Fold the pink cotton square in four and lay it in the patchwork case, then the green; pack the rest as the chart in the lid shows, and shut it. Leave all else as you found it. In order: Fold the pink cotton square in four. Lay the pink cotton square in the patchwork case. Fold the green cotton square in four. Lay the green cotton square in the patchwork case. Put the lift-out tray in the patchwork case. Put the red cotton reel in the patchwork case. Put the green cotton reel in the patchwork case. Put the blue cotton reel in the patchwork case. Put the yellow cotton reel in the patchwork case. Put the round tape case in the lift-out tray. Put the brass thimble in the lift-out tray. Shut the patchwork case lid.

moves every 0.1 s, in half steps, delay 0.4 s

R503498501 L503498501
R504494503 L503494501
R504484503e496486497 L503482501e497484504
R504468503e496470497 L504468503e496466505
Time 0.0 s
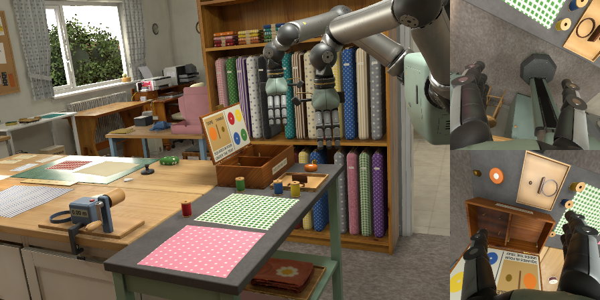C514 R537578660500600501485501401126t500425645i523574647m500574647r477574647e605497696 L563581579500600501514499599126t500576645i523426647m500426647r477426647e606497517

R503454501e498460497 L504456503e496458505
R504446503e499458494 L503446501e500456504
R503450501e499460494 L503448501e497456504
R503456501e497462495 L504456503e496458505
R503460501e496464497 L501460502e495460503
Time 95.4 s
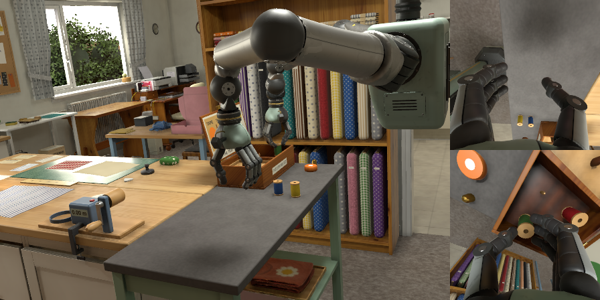C514 R537612704497600500402497482026t500479645i523517646m500523647r477517646e609513702 L495591530501600499413501549059t500539645i523463647m500462647r477462647e522506465

hold
Rt500503499m500495499
Rt500501500m500498500
Rt500499500m500501500
Ri500501500r500501500
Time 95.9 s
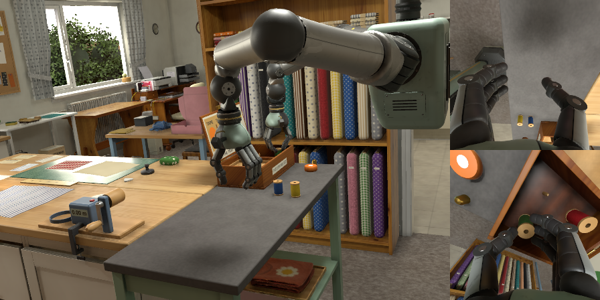C514 R537616704496600500402497482026t500479645i523517646m500523647r477517646e609514702 L495591530501600499413501549059t500539645i523463647m500462647r477462647e522506465

Rt500499500i500502500m500501500r500502500
Rt500499500m500501500
Rt500497500i500504500m500503500r500504500
Rt500494500i500507501m500505500r500506501
Ri500507501m500503500r500506501
hold
Rm500499500r500503500
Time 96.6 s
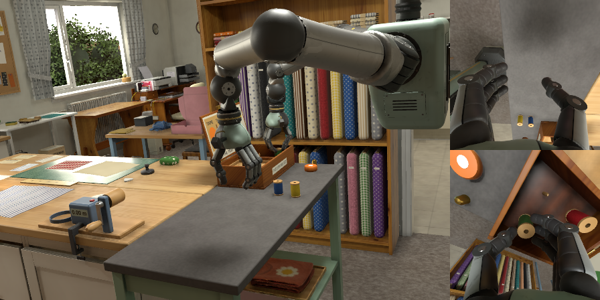C514 R537616704496600500402496482030t500477645i523518646m500525647r477519646e609514702 L495591530501600499413501549059t500539645i523463647m500462647r477462647e522506465

Rm500498500
R502494499i500501500
R502472499
R502446495500498500500t500499500i500502500m500501500r500501500
R498434464500488500500t500497500i500504500m500503500r500504500
R494438428500476500500
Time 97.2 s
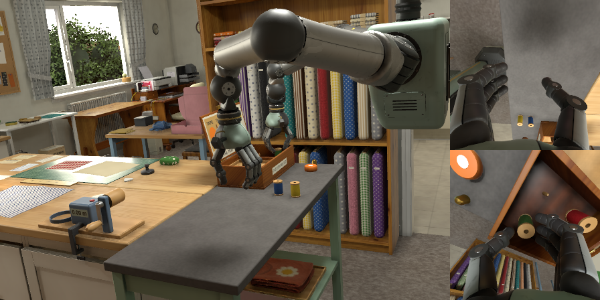C514 R537616704496600500402497482038t500472645i523526647m500527647r477526647e609514702 L495591530501600499413501549059t500539645i523463647m500462647r477462647e522506465

R488464397500468500500e474472482
R485492375500462500500
R484506369499460498500
R485510371497460499500
R487510370498458501500e437496462
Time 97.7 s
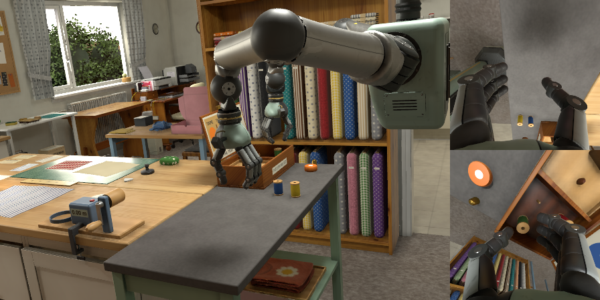C514 R536602693496600499405496470042t500470645i523529647m500529647r477529647e609506700 L495591530501600499413501549059t500539645i523463647m500462647r477462647e522506465

R487508370498458501500e433492455
R488506372500460500500e430496448
R489508373500460500500e429500443
R487508379498462501500e431504438
R487506390498466501500e437506437
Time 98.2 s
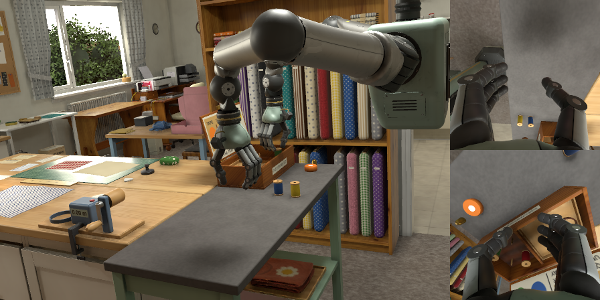C514 R532604657497600498423497436043t500469645i523530647m500529647r477530647e593505691 L495592530501600499413501549059t500539645i523463647m500462647r477462647e522506465

R491504418498474501500e454506450
R497502449498482501500e472504465
R501500477
hold
R503498501
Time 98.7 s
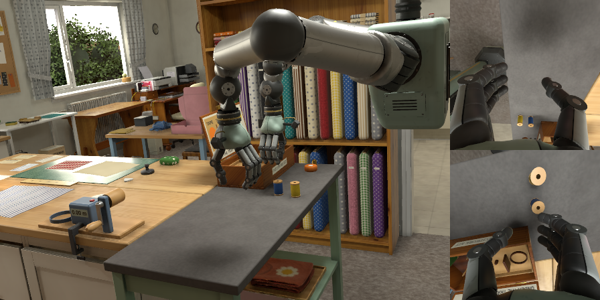C514 R528607624498600497450497414043t500469645i523530647m500530647r477530647e576505675 L495592530501600500413501549059t500539645i523463647m500462647r477462647e522506465

hold
R503502501
R505520502
R508540502
R508552502
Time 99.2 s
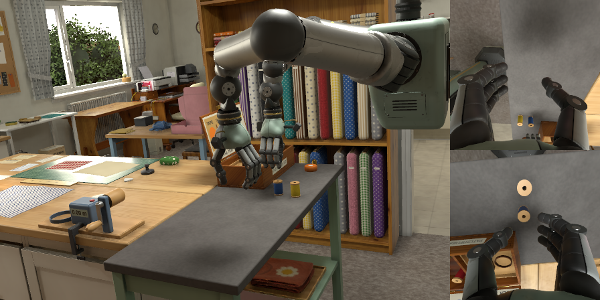C514 R528607620498600497454496411043t500469645i523530647m500530647r477530647e575505673 L495591530501600499413501549059t500539645i523463647m500462647r477462647e522506465

R506556503502500499500
R505548502
R504536500t500503500i500498500m500497500r500498500
R503518501t500506500i500494500m500494500r500495500
Ri500491500r500491500
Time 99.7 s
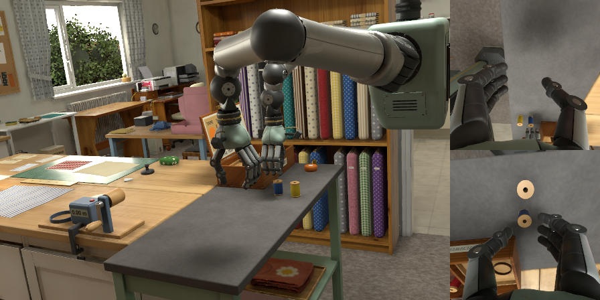C514 R528616620498600497454496411043t500469645i523530647m500530647r477530647e573512673 L495591530501600500413501549059t500539645i523463647m500462647r477462647e522506465

Rt500506500i500495500m500494500r500495500
Rt500506500i500494500m500494500r500495500
R503498501t500503499i500499499m500498499r500499499
Rt500506498i500496499m500497499r500497499
Rt500509497i500495499m500495498r500495499
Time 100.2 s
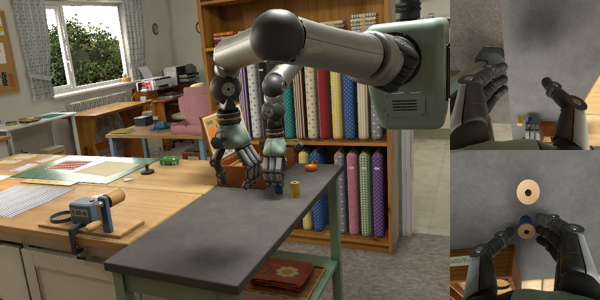C514 R528623620499600497454497411033t500474645i523524647m500524647r477524647e572516672 L495591530501600500413501549059t500539645i523463647m500462647r477462647e522506465

R503494501t500510497i500495499m500493498r500495499
R503474501m500492498e503482501
R504450503i500497499m500490497r500497499e508466502
R503424510r500498500e518450508
R503410526t500506498i500499500e530442517
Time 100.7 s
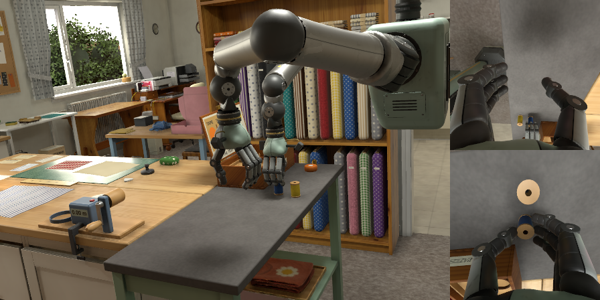C514 R528623620499600497454497411025t500480644i523518646m500522647r477519646e572515673 L495591530501600500413501549059t500539645i523463647m500462647r477462647e522506465

R503420563t500505498
R505448596t500504499m500492498
R503466613i500501500r500501500
R503474620t500503499m500493498
R505482619500500500500e551490538
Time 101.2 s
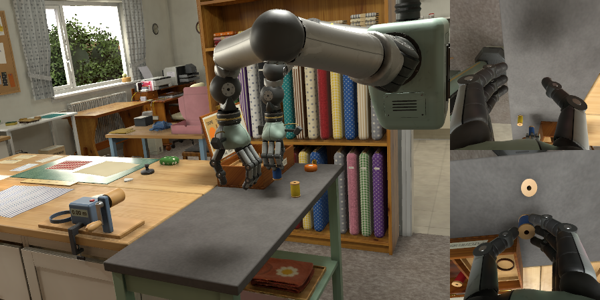C514 R528605624498600497455497411024t500481644i523515645m500523647r477516645e579503677 L495591530501600500413501549059t500539645i523463647m500462647r477462647e522506465

R505488619i500501501m500492498r500501501e545492532
R505494619m500491498e538500527
R505500616t500504499e531504522
R503504613i500499500e520508516
R503504599m500493498e513508511
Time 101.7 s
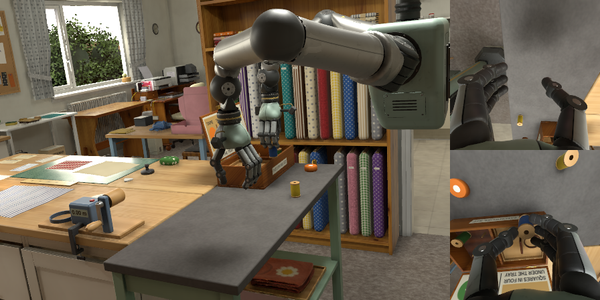C514 R529598656499600497454496411025t500480644i523516645m500523647r477516645e594499690 L495591530501600499413501549059t500539645i523463647m500462647r477462647e522506465

R503504571t500503500e506506506
R504502544i500501500m500494499
R503500521t500502500r500501500
Rm500495499
Rt500502499i500501500
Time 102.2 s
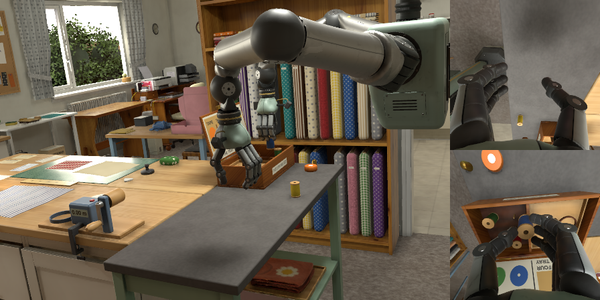C514 R529598685499600497454496411025t500479644i523516646m500522647r477517646e601501695 L495591530501600499413501549059t500539645i523463647m500462647r477462647e522506465

Rt500501499i500501500r500501500
Rm500496499r500501500
hold
R504510500t500504499m500495498
R508530498t500506499i500499500m500494498r500498500
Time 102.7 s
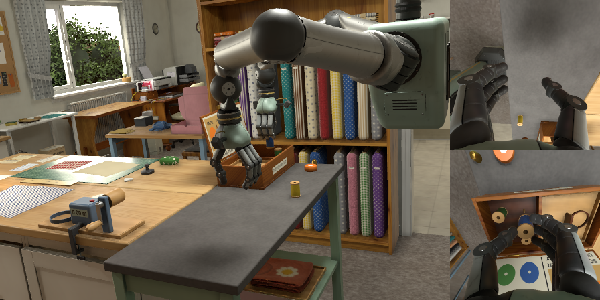C514 R529598690499600497454497411026t500478645i523517646m500522647r477518646e601501695 L495591530501600500413501549059t500539645i523463647m500462647r477462647e522506465

R508544498t500507498m500494498
R506542499i500498499m500493498
R505540502t500505499i500499500m500494499e494534506
R504536500t500503499e494536506
R504534500t500502500i500501501m500495499r500501500
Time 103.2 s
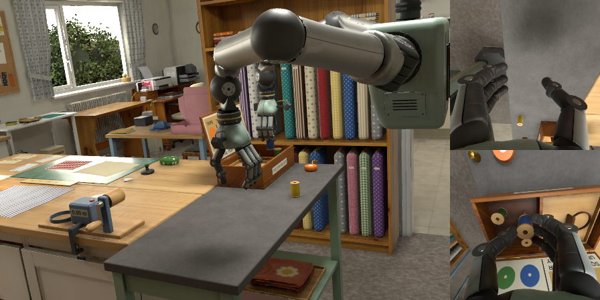C514 R529603689499600497454497411025t500479645i523517646m500521647r477518646e600504696 L495591530501600500413501549059t500539645i523463647m500462647r477462647e522506465

R502530499t500501500
R502522499i500501500r500502500
Ri500501500
R503500501m500496499
Rt500501499i500501500
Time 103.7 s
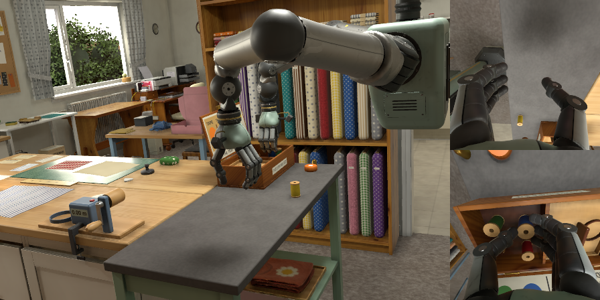C514 R530614689499600497454497411025t500479645i523517646m500522647r477517646e599512697 L495591530501600499413501549059t500539645i523463647m500462647r477462647e522506465

hold
Rt500501500m500498499
Rt500501500m500501500
Rt500500501
Rt500499500i500501500m500501500r500501500
